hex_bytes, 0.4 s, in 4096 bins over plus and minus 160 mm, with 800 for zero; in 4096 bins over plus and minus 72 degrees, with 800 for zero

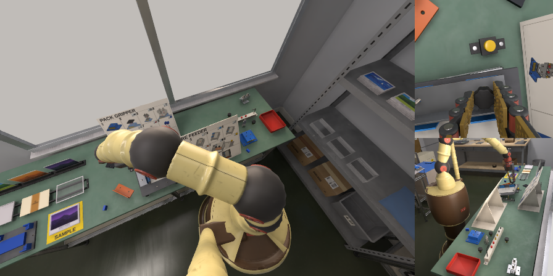R -427 821 281, -8 98 19, -28 -20 94, 27. Base. Camera 955, 0 88 47, 100 -1 0

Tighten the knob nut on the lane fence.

8008037FF800800800B5D800800800
